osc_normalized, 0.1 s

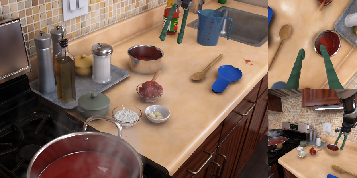R 669 -166 1050, 13 12 -98, 68 71 18, 54. Camera 73 902 1559, 49 -69 -53, -79 -60 5

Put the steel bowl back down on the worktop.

[-0.063, 0.000, 0.058, -0.011, 0.010, 0.033, -0.39]
